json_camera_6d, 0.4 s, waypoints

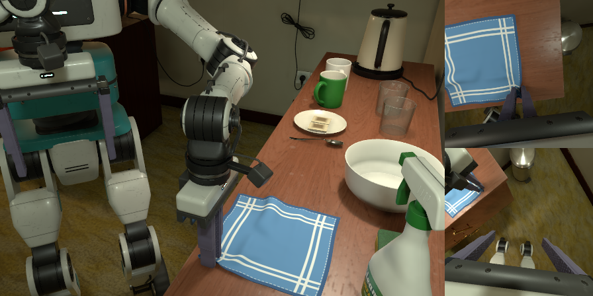R -254 17 651, 0 86 51, -93 19 -32, 128. L -19 182 675, 0 86 51, -39 47 -79, 14. Camera 1315, 0 -86 -51
{"right": {"position": [-0.254, 0.017, 0.651], "rotation": [0.371, 0.475, -0.798, -0.929, 0.189, -0.319], "gripper": 0.128}, "left": {"position": [-0.019, 0.182, 0.675], "rotation": [0.923, 0.195, -0.333, -0.385, 0.471, -0.794], "gripper": 0.014}}

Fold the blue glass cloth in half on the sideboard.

{"right": {"position": [-0.253, 0.017, 0.651], "rotation": [0.370, 0.476, -0.798, -0.929, 0.189, -0.319], "gripper": 0.128}, "left": {"position": [-0.019, 0.184, 0.678], "rotation": [0.923, 0.197, -0.331, -0.385, 0.474, -0.792], "gripper": 0.005}}
